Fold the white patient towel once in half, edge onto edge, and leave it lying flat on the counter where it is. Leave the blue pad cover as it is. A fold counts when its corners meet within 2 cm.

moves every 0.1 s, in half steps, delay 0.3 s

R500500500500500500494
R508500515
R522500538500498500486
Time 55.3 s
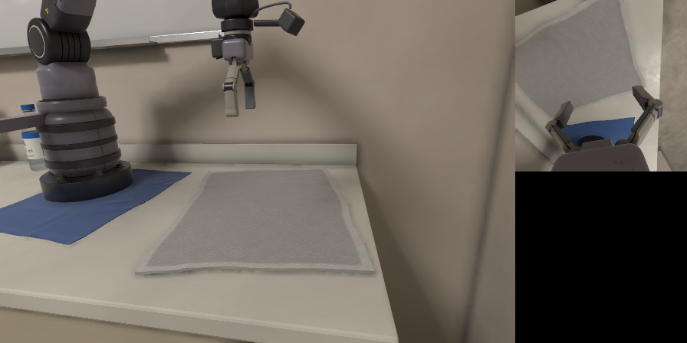C517 R496511376500600500478500402092

R538500560500496500500
R547502576500496500485
R554504587500496500500
R555506591500496500484
R555508591500496500500
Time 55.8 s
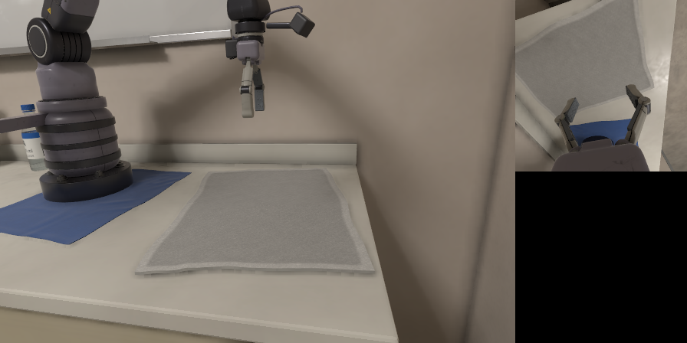C517 R502511385500600500480500402076

R555510591500496500485
R554512590501496498500
R554514590501496498484
R555518589500494500500
R555522589500494500488
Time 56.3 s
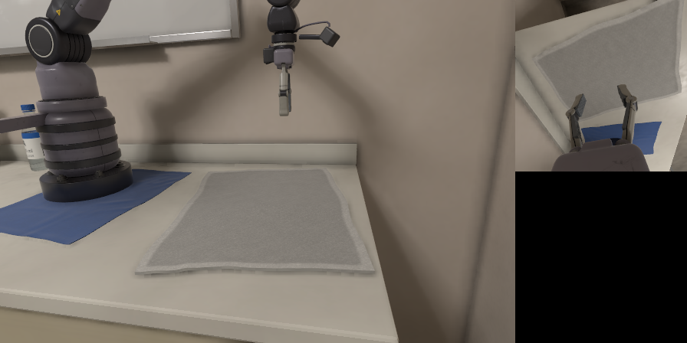C517 R517513410500600500483500401051

R554526587
R552532586501496498500
R551544582
R549554578500496500500
R540564567500494500500
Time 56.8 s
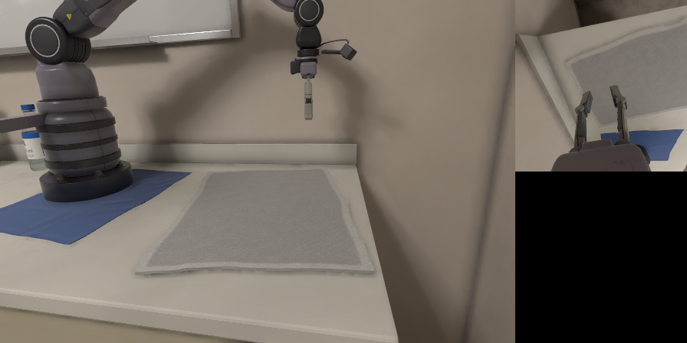C517 R531519435500600500487500401032

R530572551
R520568531501498498500
R511556515
R505536507
hold
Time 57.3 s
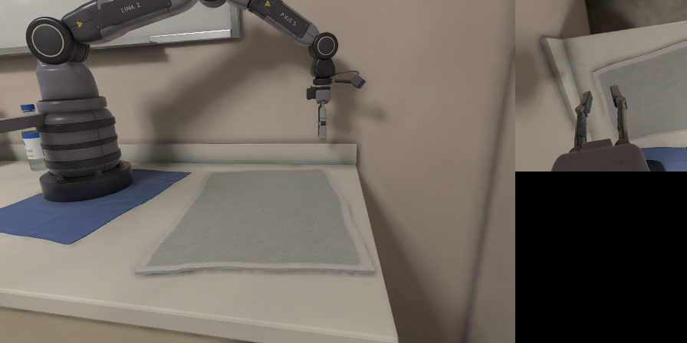C517 R542536452500600500491500400032

R500502500
hold
hold
R498512499
R496532499
R493546499
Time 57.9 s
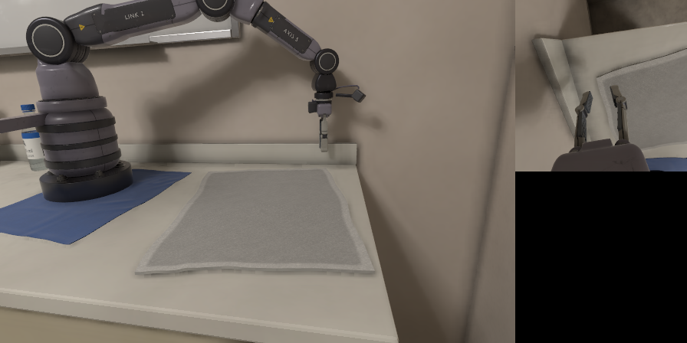C517 R542542454500600500492500400032

R493550499
R496544499
R497534500
R500518500
R500508500
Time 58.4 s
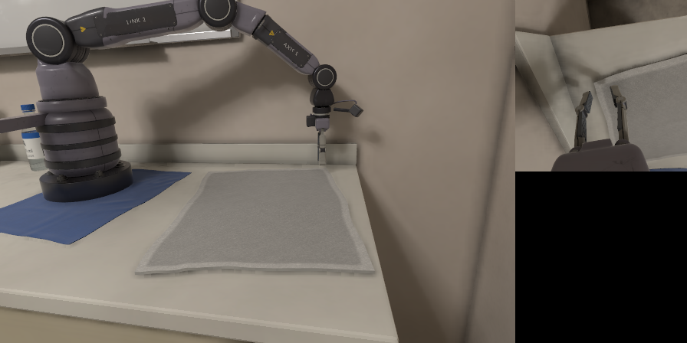C517 R541552454500600500492500400032

hold
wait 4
R500504500
R500506500
R500506500
hold
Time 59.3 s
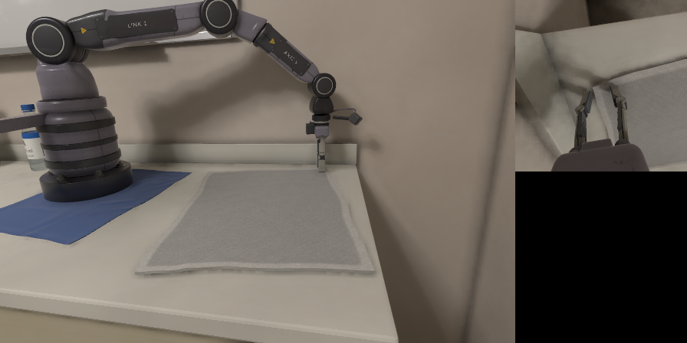C517 R541555454500600500492500400032

hold
R500504494500498500491
R498504487500498500481
R498504485500500500500
R498504485
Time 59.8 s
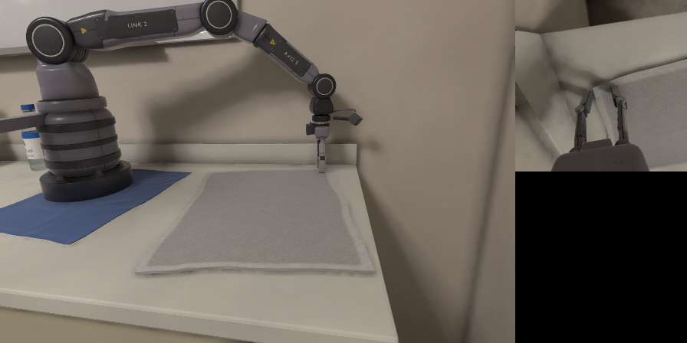C517 R541556454500600500492500400032

hold
hold
R498506499500500500493
R498506499500500500493
R498506499502500501494
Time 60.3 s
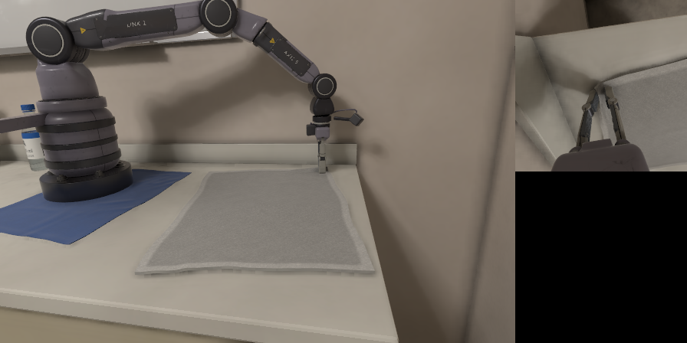C517 R541556451500600500492500400013

hold
R499506502
hold
R497502500500500500490
R497480492
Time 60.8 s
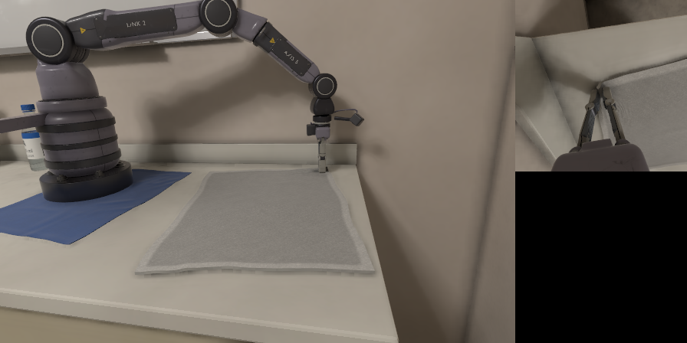C517 R541555450500600500492500400005

R497454479
R497432458500500497500
R493424441498500493500
R493424427498500490500
R493430417499500489500
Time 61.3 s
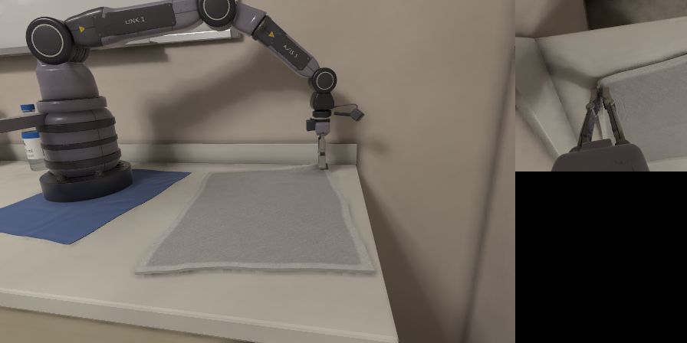C517 R541551448500600500492500400004

R493440408498500487500
R491450404495500488500
R489460400494500489500
R491468396494500489500
R492478394494500489500
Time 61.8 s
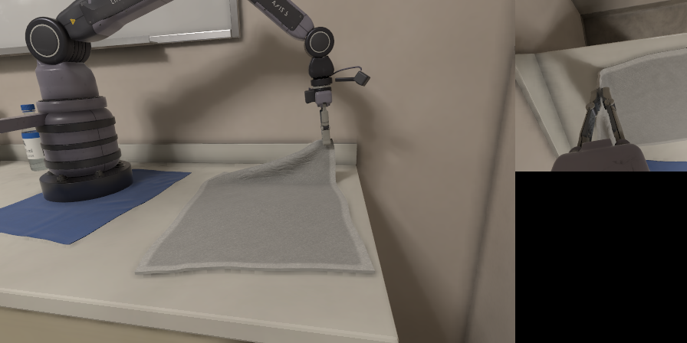C517 R539532428510600499492500400004

R492486391494500489500
R492496391491500489500
R492506391491500489500
R492516394489500491500
R492526394488502489500
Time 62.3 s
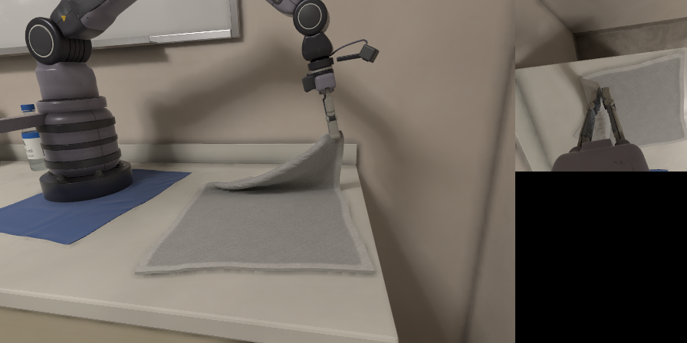C517 R537524399520598494491496400004

R492536397488502489500
R491546401488502492500
R493556408490500494500
R494564412491500495500
R495570427493502499500
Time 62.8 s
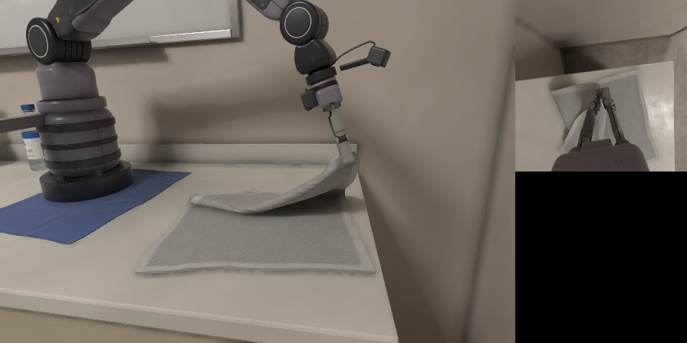C517 R535529370530594485490487401004

R496570441494502500500
R499562462
R499548477
R499528492
hold
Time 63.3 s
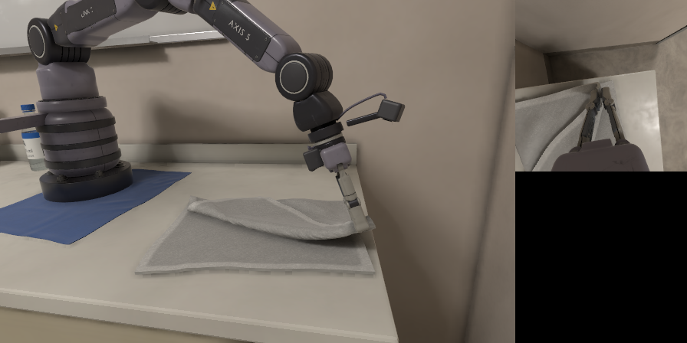C517 R533547349532592478489481402004

hold
hold
R497500495
R495500488499500502514
R496500489
R499500492498500499524
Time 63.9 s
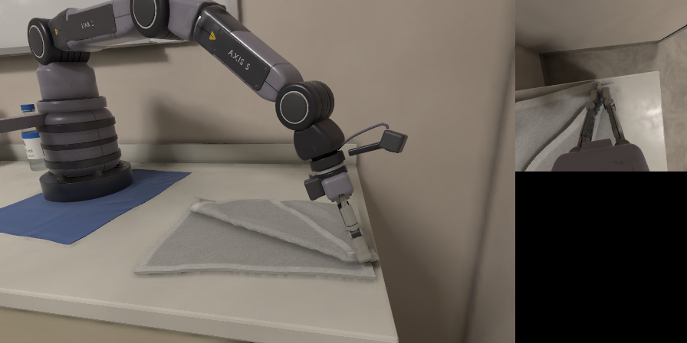C517 R533553346532592478489481403004

R498498490
R498492490500500500500
R498472487
R495452490
R485440517502504501500
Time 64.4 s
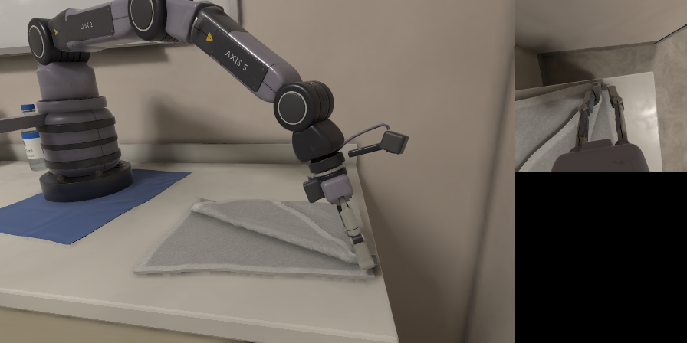C517 R532553343532592477489480403028

R476440545506508502500
R468452570512512505500
R463468585517518507500
R462480589519522509500
R460488590519524509500
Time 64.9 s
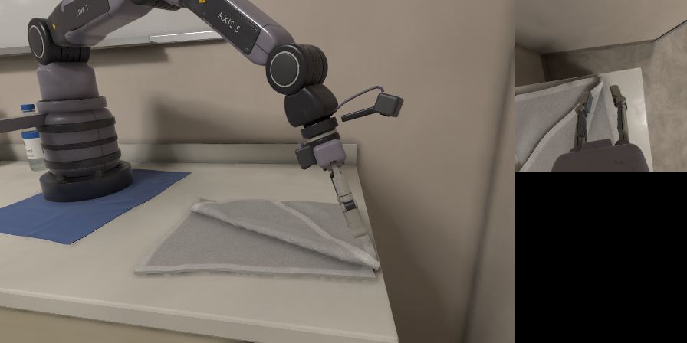C517 R529541346531593478486482403032

R459494592518524510500
R461498593516522512500
R461502593515522513500
R459506592515524513500
R458510591512524513500
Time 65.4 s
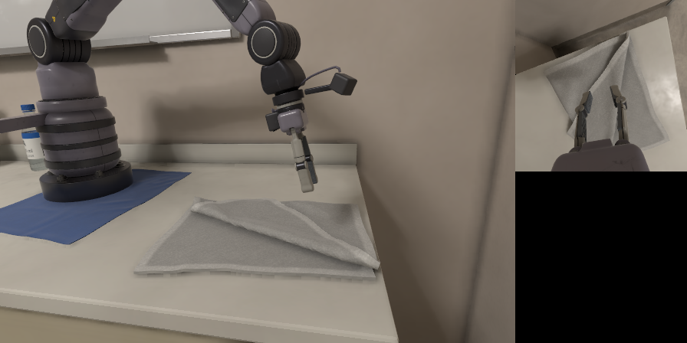C517 R518535369520597488468495406032

R460512588511522515500
R465516582509520514500
R469522571506518511500
R476526551503512508500
R485526532
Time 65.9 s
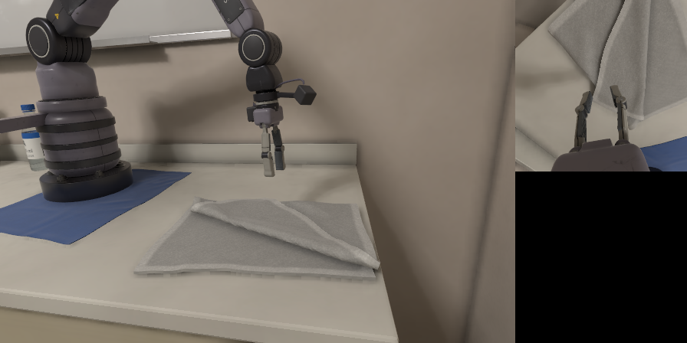C517 R507537394506600497448501414032

R494516516
R498506506
hold
hold
R500520497
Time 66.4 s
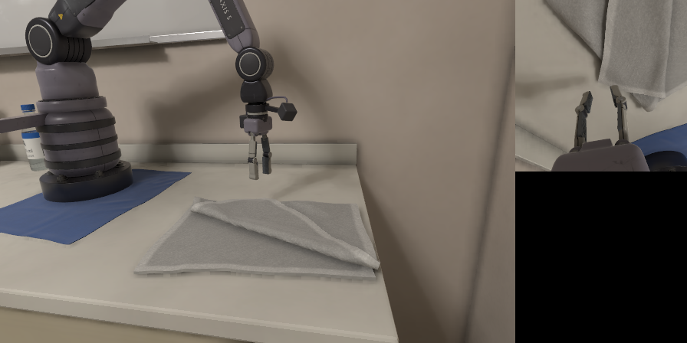C517 R502543407500600500440500420032

R495540496
R495550496
R497548497
R498538499
R498526499500500500491
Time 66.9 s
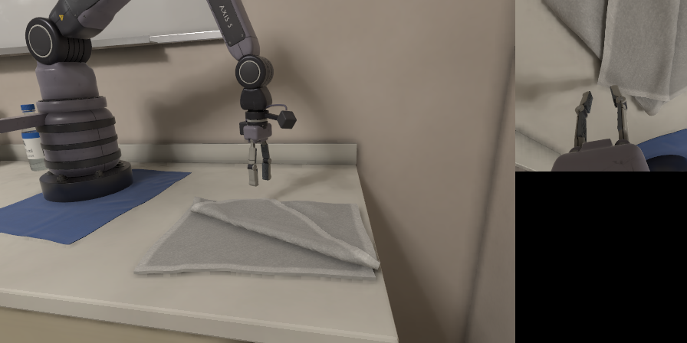C517 R501547406500600500441500420032

R497514495
R492506491500500500481
R491506489
R491506489501498498490
R495508493501498498493
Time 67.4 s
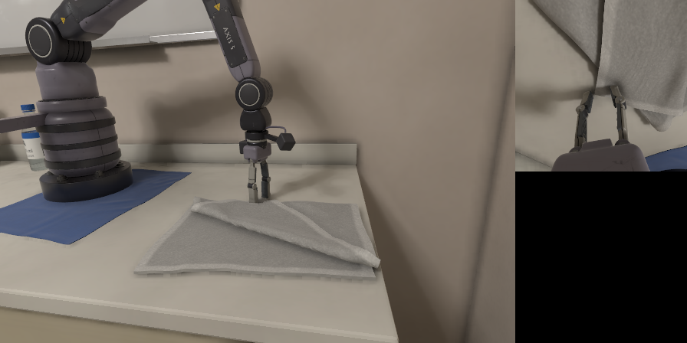C517 R500555406500600499441499420027

R497508497502500501495
hold
hold
hold
hold
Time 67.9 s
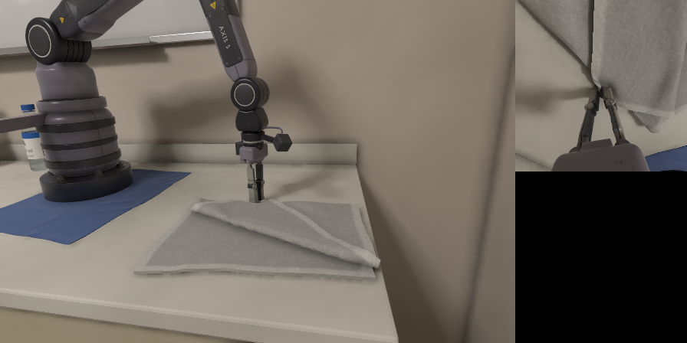C517 R499555403500600500441500419006

hold
R499508502500500500490
hold
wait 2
R497504497
R492484493
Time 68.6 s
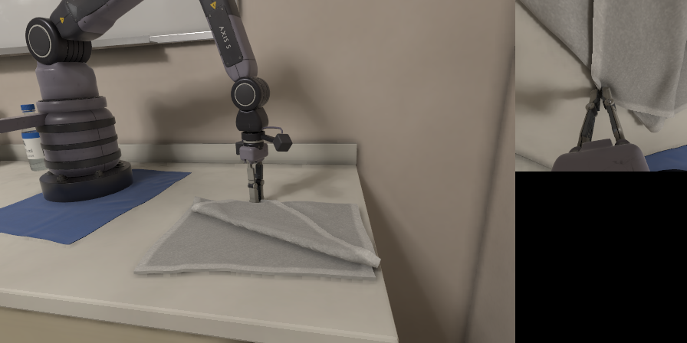C517 R499555403500600500441500419004

R486458485
R478438470
R469430457
R458432445
R451440438
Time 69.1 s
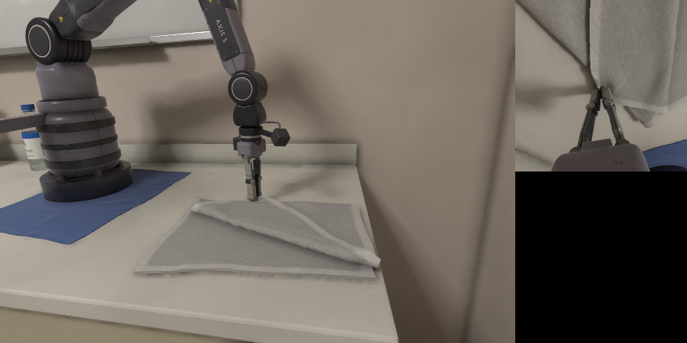C517 R497551402500600500441500419004

R446452431500500500500
R444464424
R441480422
R440494420
R442510420
